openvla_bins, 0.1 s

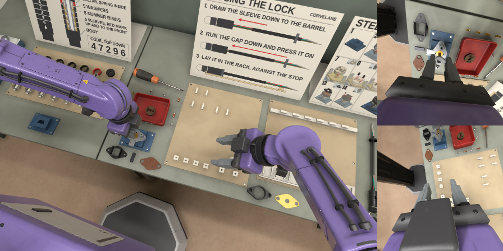R 83 70 627, -61 11 78, 28 -90 35, 51. L -178 14 745, 1 36 93, 28 -90 35, 26. Base. Camera 787, 0 -36 -93

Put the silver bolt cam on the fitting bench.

128 128 128 128 128 128 137 128 128 128 128 128 128 0 128 128 128
